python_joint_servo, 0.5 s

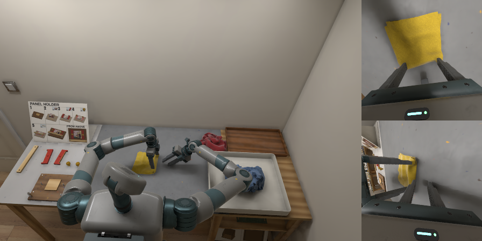R joints 60 49 -71 105 -79 57 -133, 569 -111 35, -1 71 -71, -7 -71 -70, 40. L joints 71 12 -74 95 -107 100 161, 577 -30 41, 0 -5 -100, 99 -13 0, 104. Torso joints 655. Base. Camera -354 -232 1349, 71 2 -70, 5 -100 2
right.servo_j([1.049, 0.853, -1.239, 1.837, -1.374, 0.990, -2.314])
right.gripper.move(0.040)
left.servo_j([1.237, 0.217, -1.294, 1.660, -1.876, 1.742, 2.809])
left.gripper.move(0.104)
torso.move(0.655)
base.move(0.000, 0.000, 0.000)

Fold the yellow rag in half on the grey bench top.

left.servo_j([1.227, 0.198, -1.330, 1.637, -1.906, 1.745, 2.805])
